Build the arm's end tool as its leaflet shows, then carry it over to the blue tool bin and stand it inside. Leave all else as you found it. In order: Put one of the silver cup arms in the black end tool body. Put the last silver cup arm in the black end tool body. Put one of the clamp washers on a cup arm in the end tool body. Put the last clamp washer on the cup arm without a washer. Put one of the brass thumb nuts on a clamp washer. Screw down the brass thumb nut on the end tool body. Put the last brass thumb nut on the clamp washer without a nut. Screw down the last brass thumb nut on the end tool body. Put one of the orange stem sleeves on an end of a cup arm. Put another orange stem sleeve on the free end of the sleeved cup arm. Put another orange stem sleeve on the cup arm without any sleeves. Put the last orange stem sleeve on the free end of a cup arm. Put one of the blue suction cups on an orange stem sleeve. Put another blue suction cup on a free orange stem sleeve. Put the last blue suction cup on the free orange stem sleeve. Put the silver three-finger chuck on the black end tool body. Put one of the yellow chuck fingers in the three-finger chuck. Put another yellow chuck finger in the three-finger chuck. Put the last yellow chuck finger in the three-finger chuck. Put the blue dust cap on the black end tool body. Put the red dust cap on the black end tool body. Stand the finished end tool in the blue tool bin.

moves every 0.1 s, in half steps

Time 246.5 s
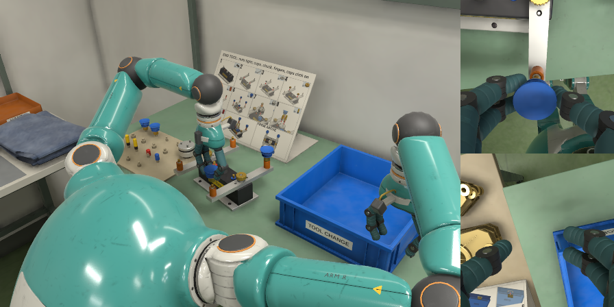C531 R572647408500600500439500579051t500466645i512534647m488534647e560612338 L480656487498600502562503422022t500520645i512482646m488480646e428606537

L498506501
L498516501498500499500
L498522501
L500520500
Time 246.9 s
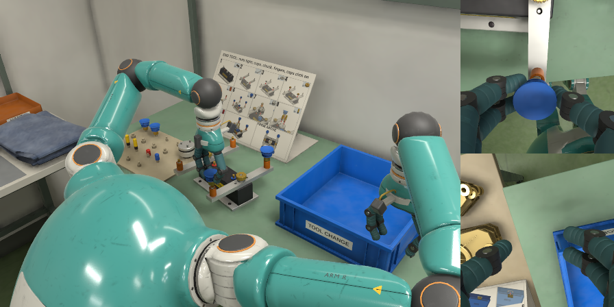C531 R572647408500600500439500579051t500466645i512534647m488534647e560612338 L480660487499600501562502422022t500520645i512482646m488480646e427608538

L500518500
L500520500
L500516500
L500514500
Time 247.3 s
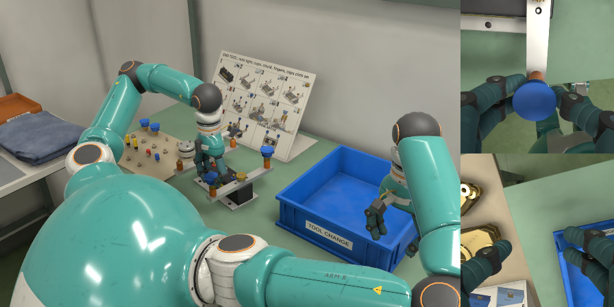C531 R572647408501600500439500579051t500466645i512534647m488534647e560612338 L480662487499600501562502422021t500519644i512482646m488480646e428609538

hold
L498508501
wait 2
L500500500
hold
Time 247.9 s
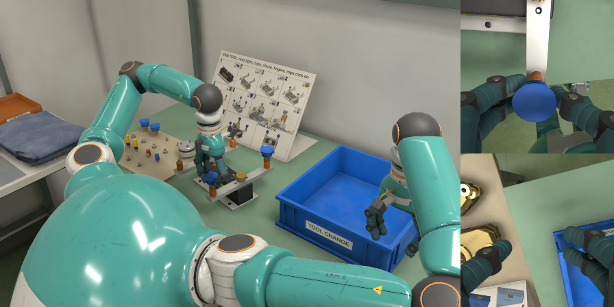C531 R572647408500600500439500579051t500466645i512534647m488534647e560612338 L480663487499600501562502422021t500519644i512482646m488480646e428610538

hold
hold
L500500500
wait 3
Lt500490497i500508498m500508498
Lt500497499i500502499m500502499
Lt500501500i500499500m500499500
Lt500502500i500498500m500498500
Lt500503500i500497500m500497500
Lt500504500i500495500m500496500
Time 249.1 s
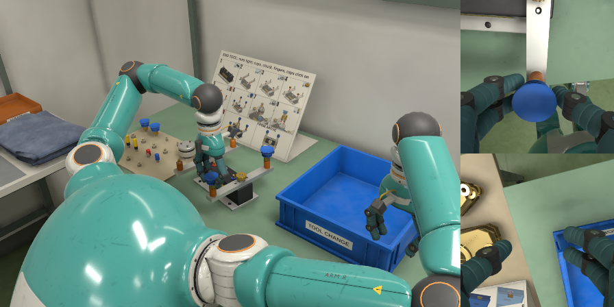C531 R572647408500600500439500579051t500466645i512534647m488534647e560612338 L480663487499600501562502422028t500522645i512479646m488477646e428610538

Lt500510500i500489500m500491500
Lm500493500
Li500494500
hold
hold
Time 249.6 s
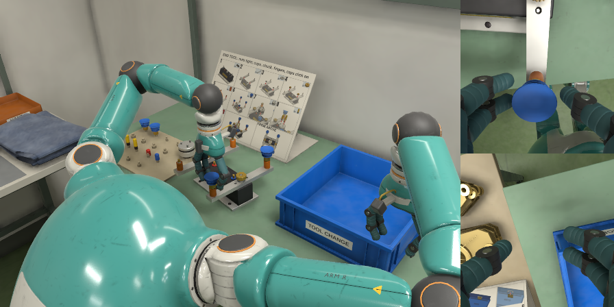C531 R572647408500600500439500579051t500466645i512534647m488534647e560612338 L480663487499600501562502422045t500531645i512469646m488469646e428610538

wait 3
L500496500
L500484500
L499466502502498499500
L492438510502492499500
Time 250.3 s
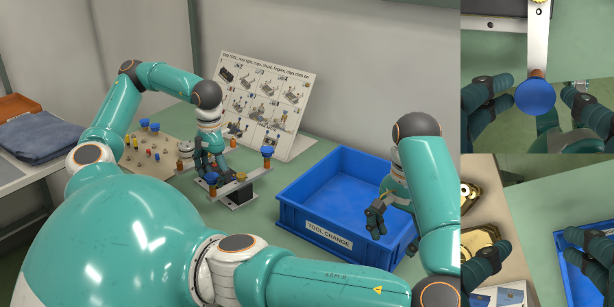C531 R572647408500600500439500579051t500466645i512534647m488534647e560612338 L480659487499600502562502422045t500532645i512469646m488469646e427608538

L484424527500484500500
L467456561500470500500
L450498592498458501500e397514511
L444522608498452501500e384522506
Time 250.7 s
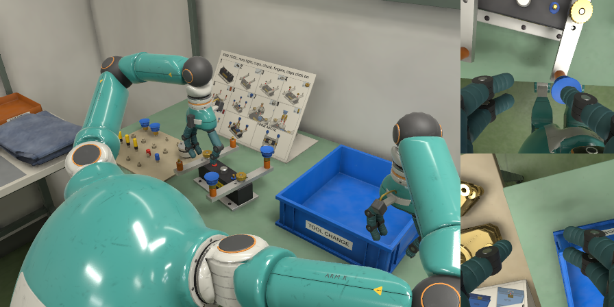C531 R572647408500600500439500579051t500466645i512534647m488534647e560612338 L474650499499600501578501437045t500532645i512469646m488469646e412606539

L447526612500450500500e392522498
L449528611502450501500
L447528612502452501500
L443532611500452500500
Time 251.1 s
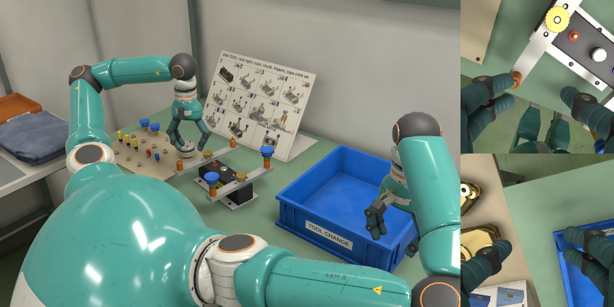C531 R572647408500600500439500579051t500466645i512534647m488534647e560612338 L462656524498600500595502470045t500532645i512469646m488469646e391611537

L443532611500450500500
L447530610502450499500
L453528610502450499500
L455528609502452499500
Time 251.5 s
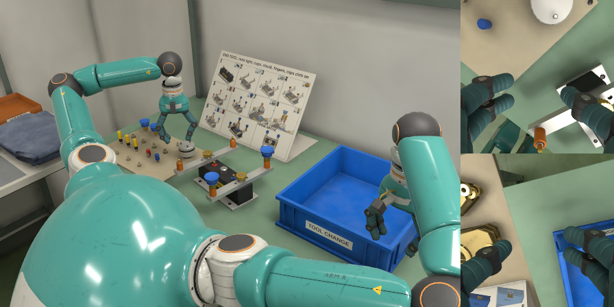C531 R572647408500600500439500579051t500466645i512534647m488534647e560612338 L451662545499600499600501503045t500532645i512469646m488469646e378615533

L451526610502452499500
L446524608502450499500
L442524607502450501500
L442528609501452502500e507504504
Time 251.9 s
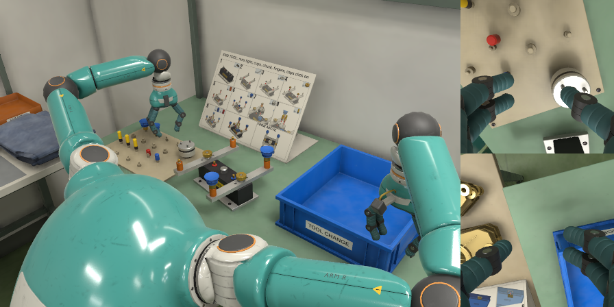C531 R572647408500600500439500579051t500466645i512534647m488534647e560612338 L439667569499600499592501539045t500532645i512469646m488469646e375617532

L446532608502452499500
L447530605502452499500
L449528596502456499500
L463522578502466499500
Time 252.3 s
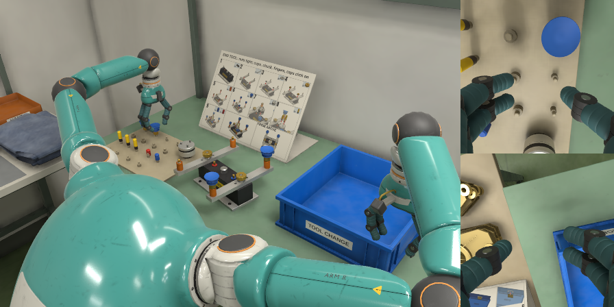C531 R572647408501600500439500579051t500466645i512534647m488534647e560612338 L425675594500600498569501572045t500532645i512469646m488469646e381619536

L478518558502476499500
L489510536502486501500
L493504520502492501500
hold
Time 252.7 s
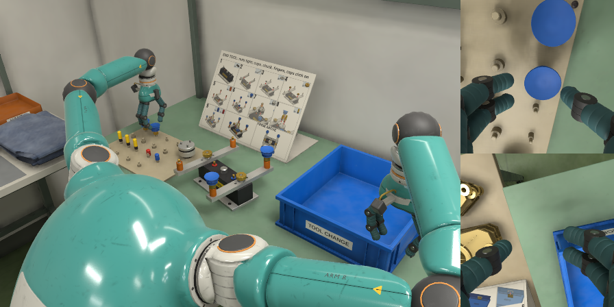C531 R572647408500600500439500579051t500466645i512534647m488534647e560612338 L421677603500600499559501581045t500532645i512469646m488469646e386621538

L501500502
hold
hold
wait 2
L502504506
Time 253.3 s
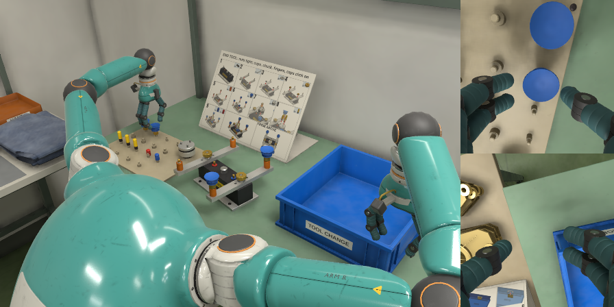C531 R572647408500600500439500579051t500466645i512534647m488534647e560612338 L421677604500600500559501581045t500532645i512469646m488469646e386621538

L503510510499502498500
L502524508
L499532504
L499526502
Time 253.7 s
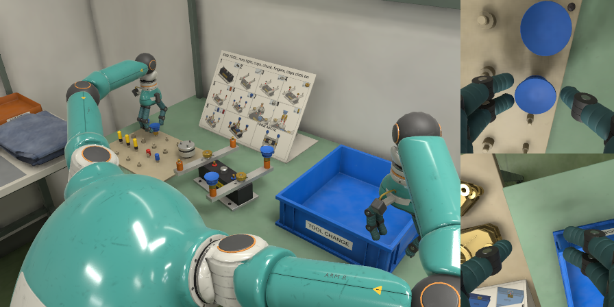C531 R572647408500600500439500579051t500466645i512534647m488534647e560612338 L421682605500600499559501580045t500532645i512469646m488469646e387623539

L500514500502500499500
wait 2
L500500500
hold
Lt500497500i500504500m500504500
hold
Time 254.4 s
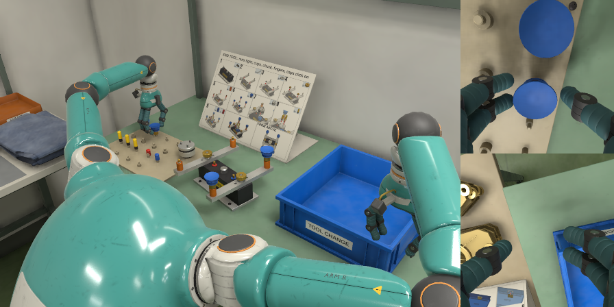C531 R572647408500600500439500579051t500466645i512534647m488534647e560612338 L422683605500600500559500580044t500531645i512470646m488470646e387624539

Lt500496500i500505500m500505500
Lt500496500i500504500m500504500
Li500504500m500504500
Lt500497500i500504500m500504500
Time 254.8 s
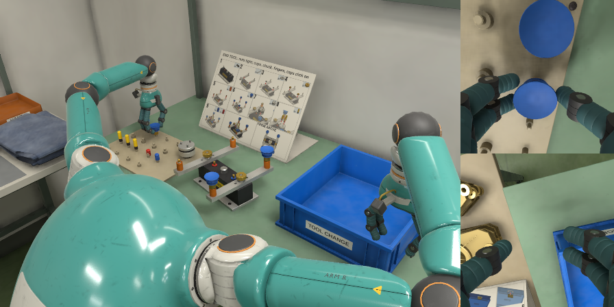C531 R572647408500600500439500579051t500466645i512534647m488534647e560612338 L422683605500600500559500580034t500527645i512475646m488475646e387624539

Lt500497500i500504500m500504500
Lt500497500i500504500m500504500
Lt500497500i500504500m500504500
Lt500497500i500504500m500504500
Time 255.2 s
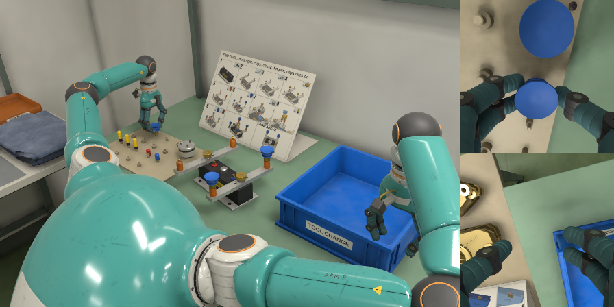C531 R572647408500600500439500579051t500466645i512534647m488534647e560612338 L421683605500600500559500580026t500523645i512480646m488479647e387624539

Lt500501500i500504500m500499500
Lt500499500i500501500m500502500
Lt500492498i500505498m500507498
Lt500488496i500507497m500509497
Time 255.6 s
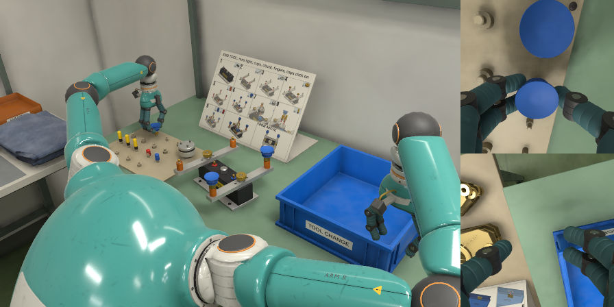C531 R572647408500600500439500579051t500466645i512534647m488534647e560612338 L421683605500600500559500580024t500522645i512481646m488480647e387624539

hold
Lt500490497i500508497m500509497
hold
L500496500t500490497i500509497
